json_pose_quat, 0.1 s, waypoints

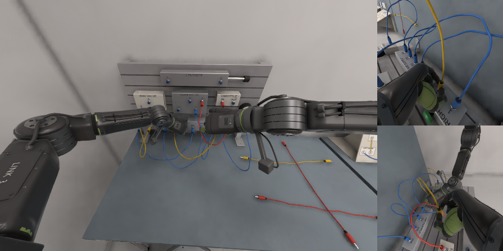R 439 -89 1145, 71 -3 -71, 5 100 0, 3, tips 18 34 106, 19 58 108, 7 45 64, -10 43 57, -22 42 51. L 622 72 981, 72 24 -65, 8 90 42, 3, tips 20 -33 106, 18 -57 107, 6 -45 63, -10 -43 56, -22 -42 51. Base. Head 0 40. Camera 107 -1 1442, 76 0 -65, 0 -100 0
{"right": {"position": [0.439, -0.089, 1.145], "rotation": [0.382, 0.021, 0.924, -0.009], "gripper": 0.003, "thumb": [0.018, 0.034, 0.106], "index": [0.019, 0.058, 0.108], "middle": [0.007, 0.045, 0.064], "ring": [-0.010, 0.043, 0.057], "little": [-0.022, 0.042, 0.051]}, "left": {"position": [0.622, 0.072, 0.981], "rotation": [0.378, 0.120, 0.899, 0.184], "gripper": 0.003, "thumb": [0.020, -0.033, 0.106], "index": [0.018, -0.057, 0.107], "middle": [0.006, -0.045, 0.063], "ring": [-0.010, -0.043, 0.056], "little": [-0.022, -0.042, 0.051]}, "base": [0.000, 0.000, 0.000], "head": [-0.001, 0.700]}

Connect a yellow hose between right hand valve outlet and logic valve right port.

{"right": {"rotation": [0.382, 0.026, 0.924, -0.011], "gripper": 0.000, "thumb": [0.017, 0.036, 0.105], "index": [0.020, 0.054, 0.106], "middle": [0.007, 0.045, 0.063], "ring": [-0.010, 0.043, 0.056]}, "left": {"position": [0.624, 0.073, 0.980], "rotation": [0.380, 0.119, 0.898, 0.185], "gripper": 0.000, "thumb": [0.019, -0.051, 0.096], "index": [0.023, -0.040, 0.097], "ring": [-0.011, -0.043, 0.056], "little": [-0.021, -0.042, 0.051]}}
